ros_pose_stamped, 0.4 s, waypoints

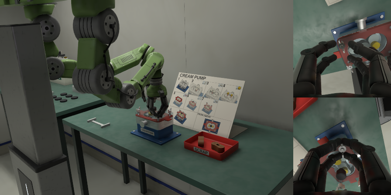R 453 -74 994, 0 0 -100, -90 44 0, 0, tips 19 -7 146, 18 6 146, -18 8 147, -18 -5 146. L 536 72 1019, 0 0 -100, -33 -94 0, 24, tips 19 20 146, 18 -20 147, -18 -20 147, -18 20 147. Base. Camera -444 -1004 1465, 64 71 -29, 73 -68 -7
right_pose: {position: {x: 0.4528, y: -0.0737, z: 0.9941}, orientation: {x: 0.528, y: -0.849, z: 0.000, w: 0.003}}
right_gripper: {position: 0.0000}
right_thumb: {thumb_x: 0.0188, thumb_y: -0.0066, thumb_z: 0.1461}
right_index: {index_x: 0.0184, index_y: 0.0057, index_z: 0.1462}
right_middle: {middle_x: -0.0184, middle_y: 0.0082, middle_z: 0.1465}
right_ring: {ring_x: -0.0184, ring_y: -0.0053, ring_z: 0.1457}
left_pose: {position: {x: 0.5355, y: 0.0718, z: 1.0186}, orientation: {x: -0.986, y: 0.168, z: 0.001, w: 0.001}}
left_gripper: {position: 0.0239}
left_thumb: {thumb_x: 0.0188, thumb_y: 0.0196, thumb_z: 0.1463}
left_index: {index_x: 0.0184, index_y: -0.0203, index_z: 0.1467}
left_middle: {middle_x: -0.0184, middle_y: -0.0196, middle_z: 0.1465}
left_ring: {ring_x: -0.0184, ring_y: 0.0203, ring_z: 0.1465}
base: {forward: 0.0000, left: 0.0000, turn_left: 0.000}

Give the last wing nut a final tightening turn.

right_pose: {position: {x: 0.4547, y: -0.0730, z: 0.9974}, orientation: {x: 0.513, y: -0.859, z: -0.001, w: -0.001}}
right_thumb: {thumb_x: 0.0191, thumb_y: -0.0078, thumb_z: 0.1462}
right_index: {index_x: 0.0184, index_y: 0.0070, index_z: 0.1464}
right_middle: {middle_x: -0.0184, middle_y: 0.0094, middle_z: 0.1466}
right_ring: {ring_x: -0.0184, ring_y: -0.0065, ring_z: 0.1459}
left_pose: {position: {x: 0.5357, y: 0.0723, z: 1.0184}, orientation: {x: -0.986, y: 0.168, z: 0.001, w: 0.001}}
left_thumb: {thumb_x: 0.0188, thumb_y: 0.0194, thumb_z: 0.1465}
left_index: {index_x: 0.0184, index_y: -0.0203, index_z: 0.1469}
left_middle: {middle_x: -0.0184, middle_y: -0.0190, middle_z: 0.1467}
left_ring: {ring_x: -0.0184, ring_y: 0.0206, ring_z: 0.1472}
